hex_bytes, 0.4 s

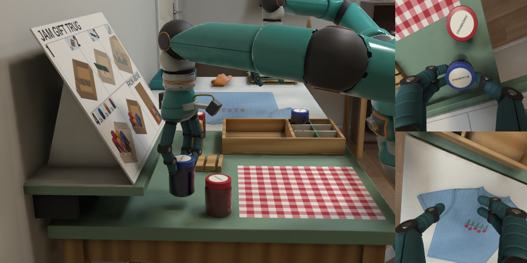R 216 291 1479, -1 100 0, -94 -1 -33, 58, tips 0 -38 146, 12 37 147, -12 37 146. L -38 334 893, -1 100 1, -49 0 -87, 40, tips 0 29 144, 12 -29 146, -12 -27 146. Base. Camera 427, 0 29 96, 100 1 0

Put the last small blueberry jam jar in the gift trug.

80080080080080080089C80080080080080080080080080094A46D59780B809B86CDE800800800800800800800800800800800800
